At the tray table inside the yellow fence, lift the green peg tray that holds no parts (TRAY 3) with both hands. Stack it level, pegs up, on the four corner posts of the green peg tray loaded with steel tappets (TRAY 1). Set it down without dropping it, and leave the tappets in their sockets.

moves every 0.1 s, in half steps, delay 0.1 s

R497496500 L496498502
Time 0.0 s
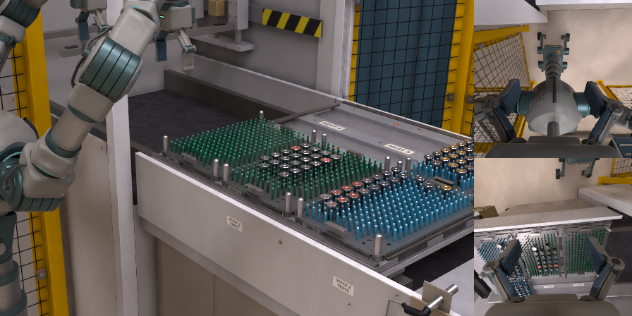C522 R465602632500600500440500580096e441586566 L412601679500600500560500420096e355585720

B500497503
B501490509
R496498499 B503481518
B505471528
L509498487 B506461537
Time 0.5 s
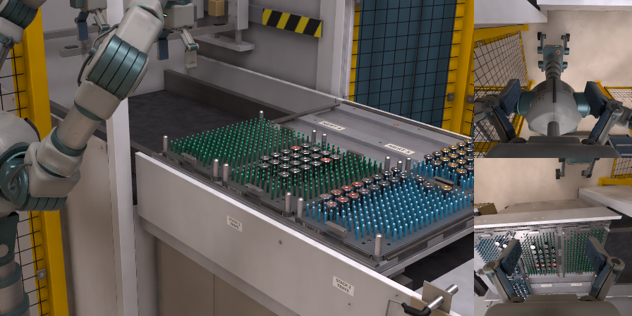C522 R466601634500600499437501577096e445586566 L412601679500600499564499423096e356585717

B508453544
B509447551
B510442557
B511438561
B513434564
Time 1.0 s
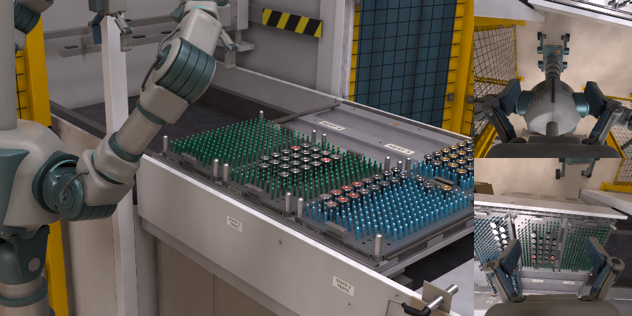C522 R489602636500600500422500562096e483586566 L427601668500600500578500438096e363585694

B513433565
B513433566
B513434565
B512436562
B511439558
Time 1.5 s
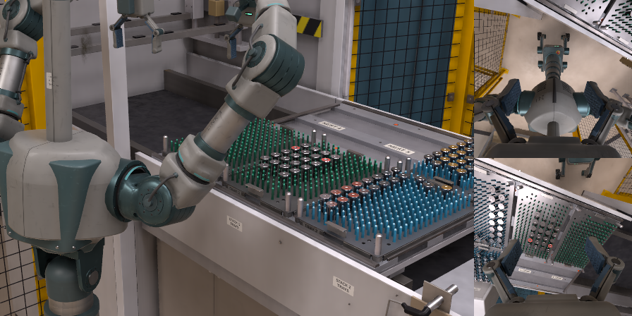C522 R510602646500600500410500544096e515586575 L442601663500600500590500456096e371585677

B510445553
B509452547
B507460539
B505468531
B503477522
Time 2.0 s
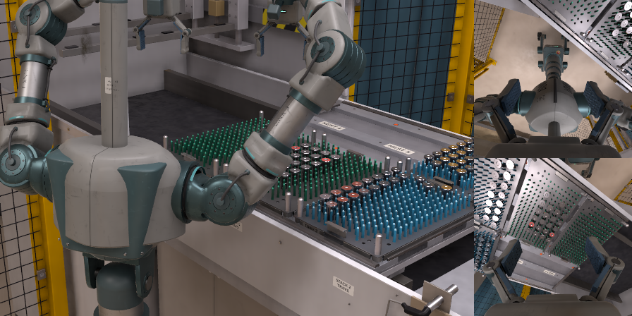C522 R526602656499600500404499527096e543586589 L456601662500600500596500473096e383585662

B502487512
hold
hold
hold
hold
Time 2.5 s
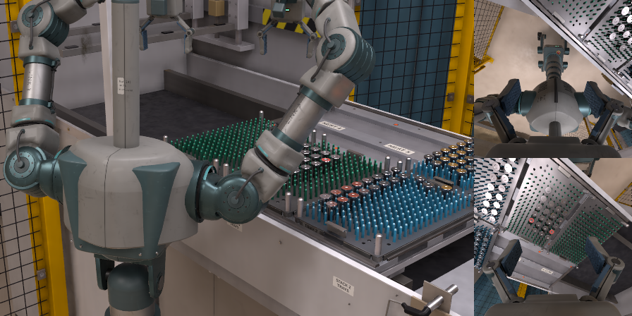C522 R526601659500600500403500524096e549585593 L456601662500600500597500476096e386585659

hold
hold
hold
hold
hold
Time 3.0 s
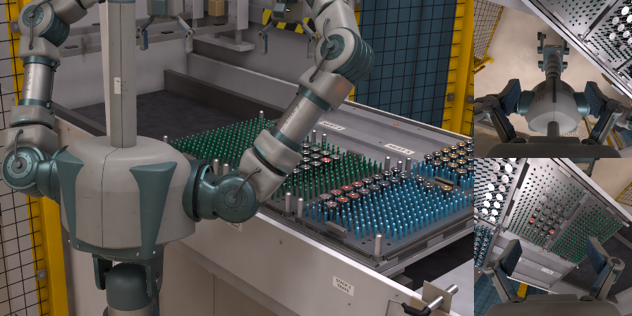C522 R528602658500600500403500524096e550586592 L458601662500600500597500476096e387585658

hold
R496504510500510503497e507508517 L496506502500496500497
R500512524499520504489e513514530 L500516506500490500489
R504524544498534509500e515522546 L504526514499484499500
R503534559496544513481 L505534521499480499489
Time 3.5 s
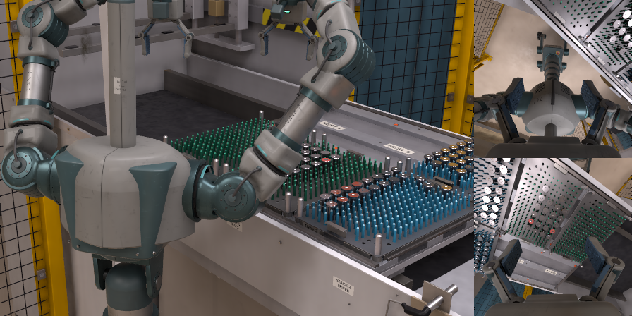C522 R528604662497600499406498534096e552587595 L458603663500600500598500481085e387585659

R502542569498548514500 L504542522499480499500
R502542572499548513476 L505546521499480499490
R504542573498548511500 L508548518499478499500
R503540575496550513491e502528558 L508548518499478499490e498512514
R504544576498550514500 L508548521499478499500
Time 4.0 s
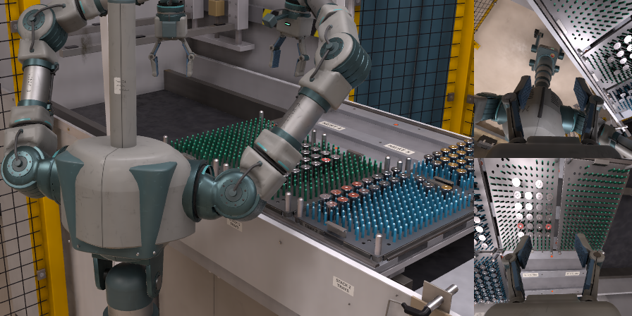C522 R529616682485599500431490572066e552592608 L460616669500600498600500501066e385589663

R507546576499550513490 L510548522500478500490
R507546573499550513500 L508548521500478500500
R507544570499548513491 L507548517499478499491
R505542569499548513500 L504548517499478499500e498512514
R504542571499550513490 L504548520499480499490
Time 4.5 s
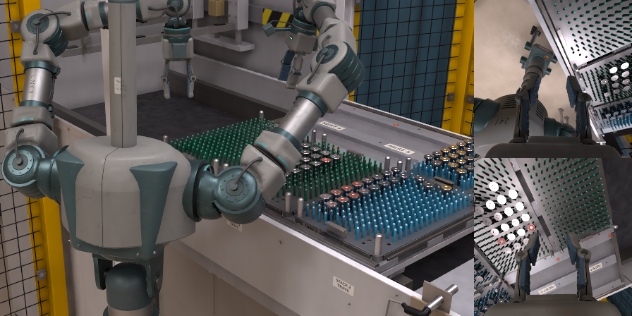C522 R531630704472596507477486596043e551600623 L463632676501600497597500524044e385593668

R504542571501550511500 L505546518499480499500
R507544570499548513494 L505548515499478499494
R508544569499548513500e493546550 L505546515501478499500
R507546570499550513500 L505548515500478500500e506514511
R507548570499550513500 L505550512499478499500
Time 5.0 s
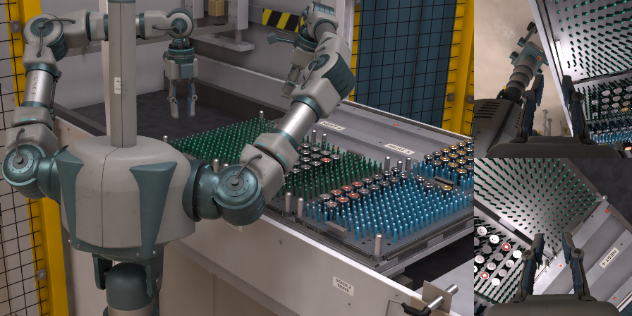C522 R533641722467593517519489598030e549607633 L465644680502600497591500541030e385596671

R506550568499550513500 L503550511499478499500
R505554563499550513500 L501552511499480499500
R505552561499548513500 L502552510499480499500e506514511
R503548548499546510500 L502546507499480499500
R499544531500540508500e505530515 L502534504501482499500
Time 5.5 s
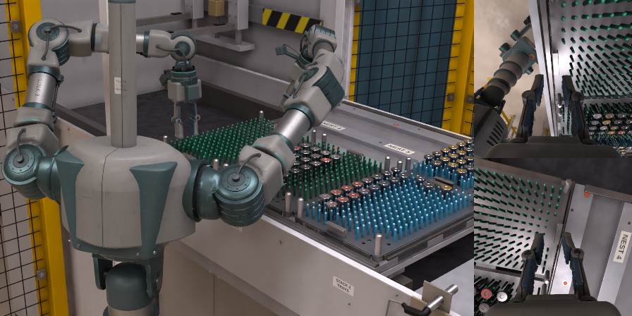C522 R536658741467589530564498576030e544619645 L467660684503600495580501560030e386600674

R496530513502530507500 L499522499501488499500
R497518503500518506500 L498512496500492500500
R499508499500510503500 L498504496
L499500499
R496496496501500499500
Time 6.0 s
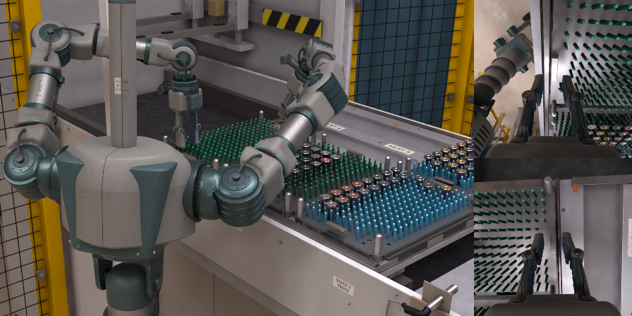C522 R536663743468588535576501565030e547621644 L467664684503600495576500565030e386600675

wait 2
R497496497
hold
L497496497
L496494496
hold
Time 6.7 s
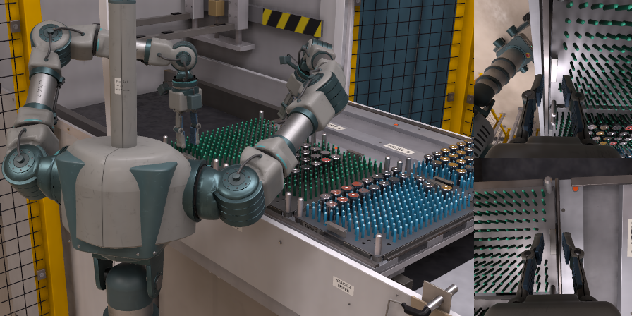C522 R536663743469588536576501565030e547621643 L467664684504600495576500565030e386600675

hold
hold
R494516497 L497518500
R493536499 L499538501
R494548500 L499548501500498497500
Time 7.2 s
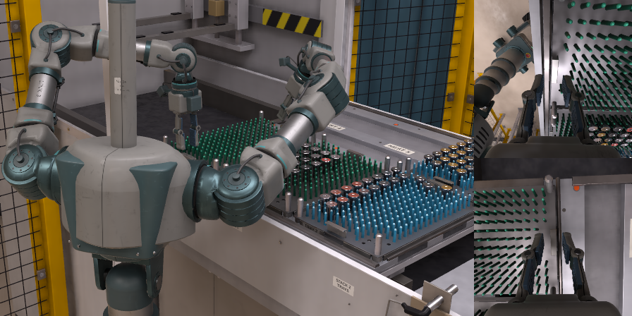C522 R535667743469588536576500565030e548622643 L467668684503600495576500565030e386602676

R497546500501500499500 L499544501
R497532497 L497532497500500500500
R497518495 L497518497
R498506496
L497500497
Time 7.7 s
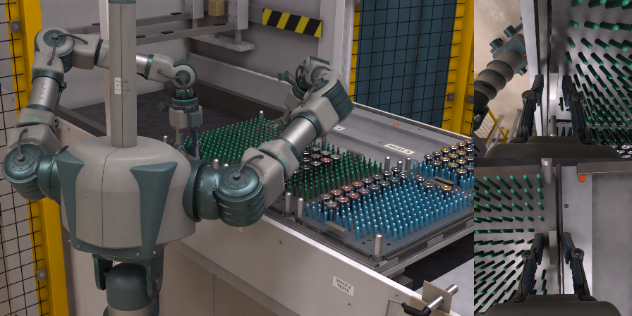C522 R535675744469588536576500565030e550625643 L467676685504600495576500565030e387605678

L499498499
R497500497499500499470 L499498499500500500470
hold
hold
hold
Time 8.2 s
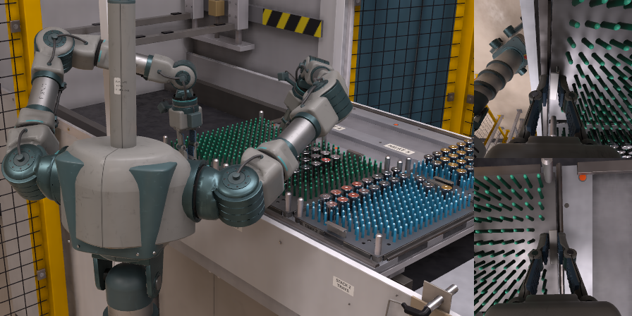C522 R535675744469588536576500565011e550625643 L468676685504600495576500565012e387605678

hold
R499500499501500499500
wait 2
R499492499 L499488499
R499482499 L499478499e504492496
R500462497 L499458499
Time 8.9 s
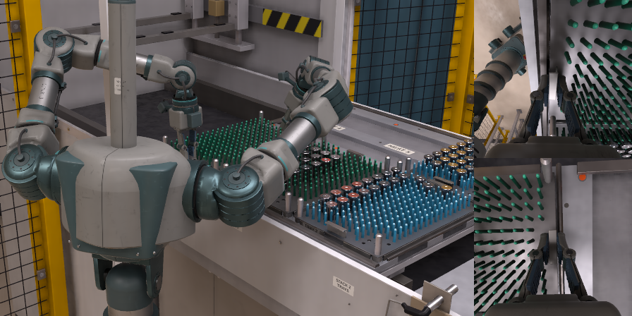C522 R535675744469588535576501565011e550625643 L468676685505600496576499565011e387605678

R498440496 L496438496
R495418493 L494426495
R496404486 L495420490
R503408479 L502416483
R514424470 L513424474e523480483
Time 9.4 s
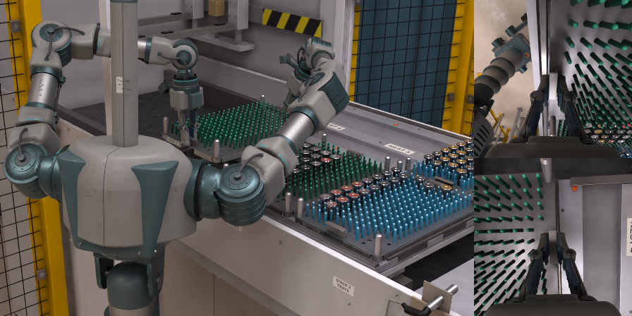C522 R536661744470589535576501565011e547620643 L468661685505600496576499565011e386600675

R530448454 L527448457
R546466439 L542470441
R557478425 L553482426e557488481
R562484416 L559486419
R562486413 L559488416
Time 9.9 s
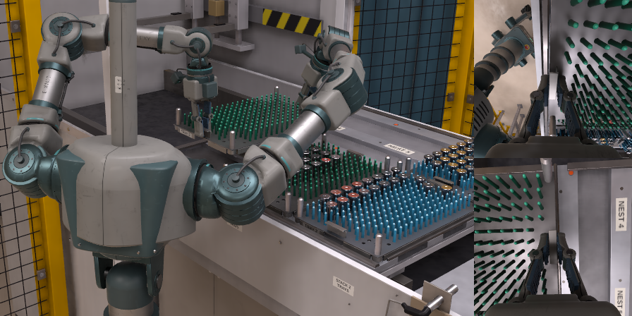C522 R547653730469588536576500565012e556615632 L480653672504600496576499565011e395594669

R561488415e555522439 L559490416e571494475
R558486418 L557492422
R557486419 L555492423
R557488419 L554494422e572504465
R557492419 L552496421
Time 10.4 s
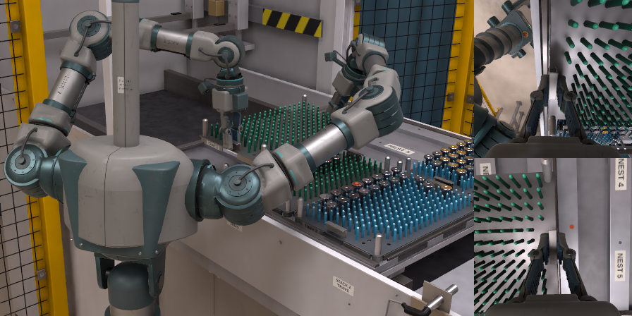C522 R565653709469588536576500565011e571619612 L498653651504600496576499565011e413592661

R549498428 L546500428
R538506443 L534504442
R522510463 L518508465
R510508482 L505506483
R500498494 L495500493
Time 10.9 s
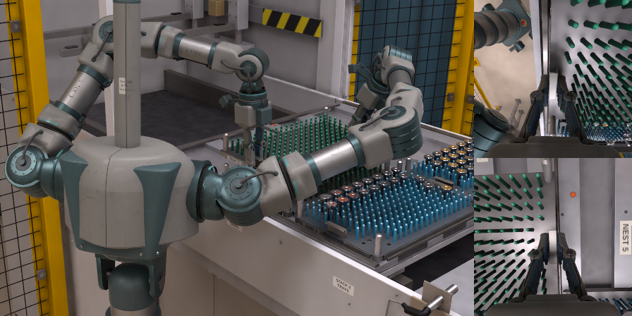C522 R577657695469588535576501565011e579625598 L510657636504600497576499565011e427593653

hold
hold
hold
L491488495497498500500
R496490496 L491492495
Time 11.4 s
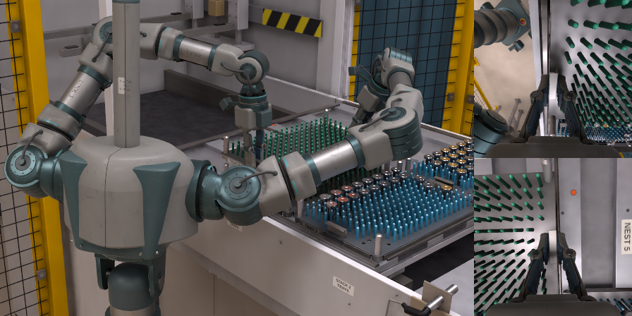C522 R577658695469588535576501565011e579626598 L510658636505600496576499565011e427593653

R494492497503498497500 L493496493e508506500
R494494497 L493498493496498499500
R494496497 L493498493
R494498497 L493498496497498500500
R496498499 L493500496
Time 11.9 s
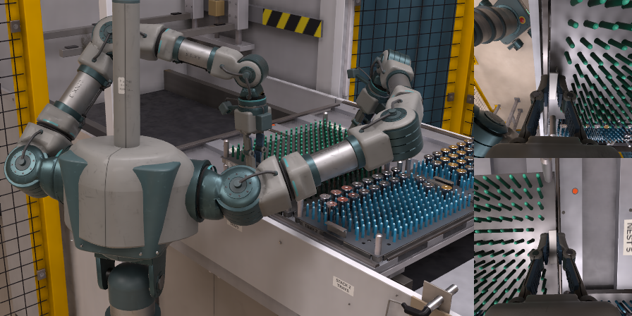C522 R577660695469589535576501565011e580627597 L510661635506600496576499565011e427593653

R497498497 L493500496
R494496497 L493500496
R494496497 L493498496
R494496497 L493500496
R496498496 L494502495
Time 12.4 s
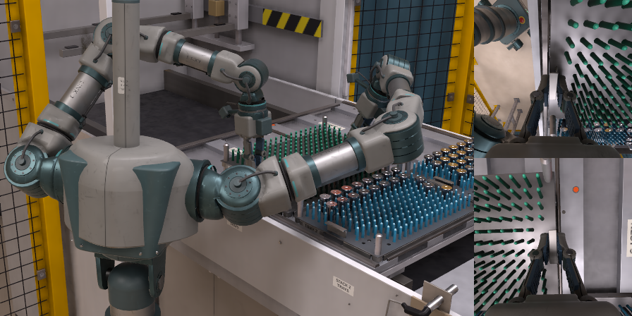C522 R577663695469589535576500565011e580628597 L510663636506600496576498566011e428594653

R496498496 L494500495
R496498496 L496498496
hold
hold
R494506497501498499518 L496506496499500501519
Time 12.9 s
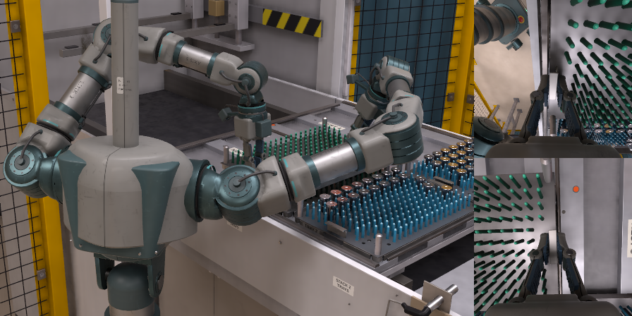C522 R577663695470589535576500565011e580628597 L510664636506600496576498566011e428594654

R496504496
L494502497
R499500499500500500500 L497498500
R499492499 L497490500
R498480496 L499480499
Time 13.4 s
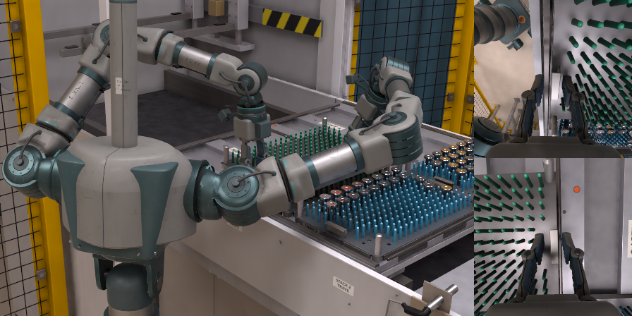C522 R577663695470588536575499566030e580628597 L509664635506600495576499566030e428594654

R496458496 L499460499
R494436497500500500530 L496444499500500500530e499490486
R493418496 L494426500
R490410491 L492416500
R480414477 L483416507
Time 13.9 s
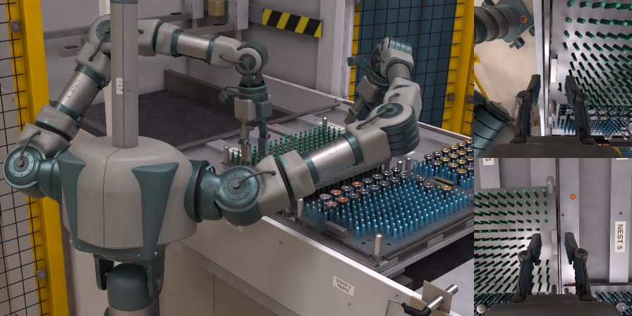C522 R576649694470588536575500566046e578624599 L509651635506600495576499566048e427592651

R471424463 L472422513
R468446458 L466438517
R470466462 L467458516
R482482475 L479478511
Le504498496
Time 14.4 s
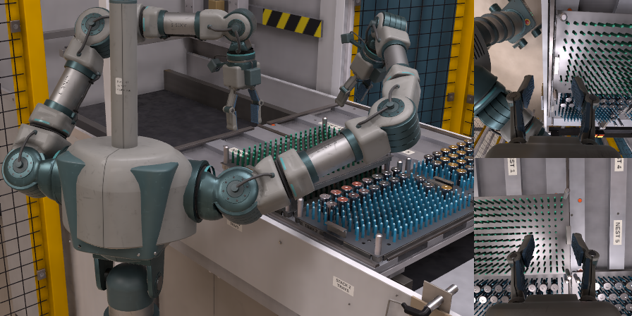C522 R570635685470588536576499565060e578620594 L503635639506600495576499566060e420588651

hold
hold
hold
L496496499
R494494497
R494492497 L496496499
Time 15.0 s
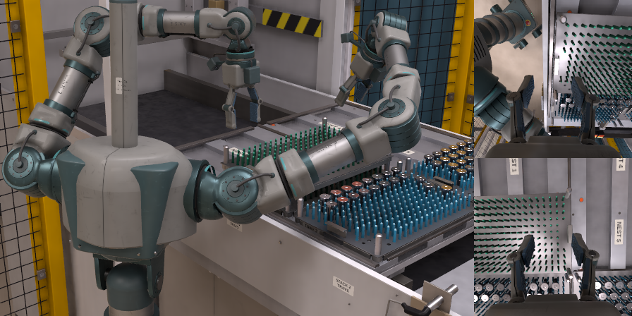C522 R570635685470588535576500566060e578620593 L503635639505600495575499566060e419587651

R494492497
hold
hold
L496496499
hold
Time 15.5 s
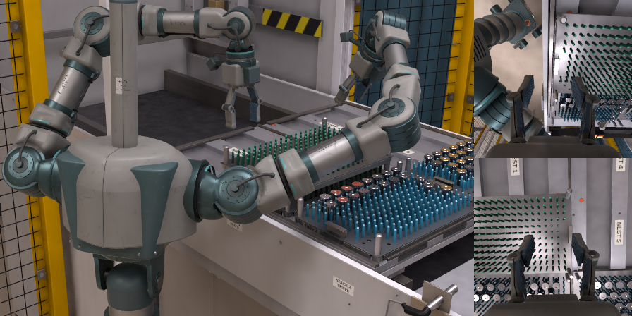C522 R570634685470588535575500566060e578620594 L502634639505600495575499566060e419587651

hold
hold
hold
hold
hold
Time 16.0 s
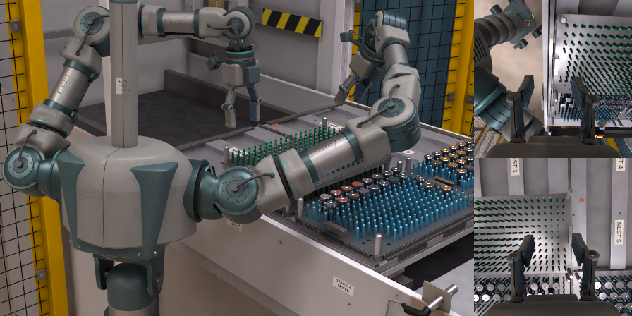C522 R570634685470588535575500566060e578620594 L502634639506600495576499566060e419587651

done
